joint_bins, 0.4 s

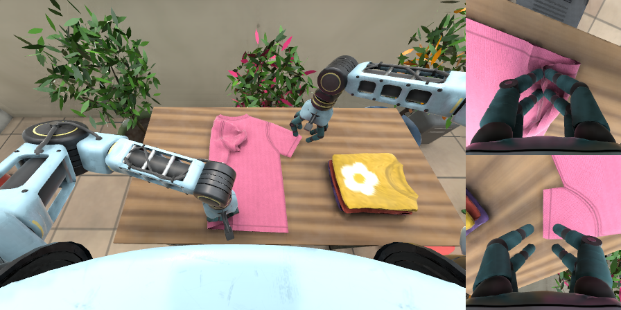R joints 96 51 -111 98 91 -72 -12, 490 -241 71, 0 0 -100, 53 85 0, 27, tips 18 -22 131, 19 22 131, -19 22 131, -19 -22 131. L joints 66 26 -101 130 59 -88 34, 243 31 21, 1 -1 -100, -29 96 -1, 0, tips 19 9 131, 19 -6 132, -19 -6 132, -19 8 132. Torso joints 665. Base. Head 0 60. Camera 120 -1 568, 49 0 -87, 0 -100 0

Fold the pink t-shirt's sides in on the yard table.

128 128 128 128 128 128 128 62 128 128 128 128 128 128 128 128 128 128 128 128 134 109 130 121 147 109 119 0 128 128 128 128 128 128 128 128 128 128 128 128 128 128 128 128 128 128
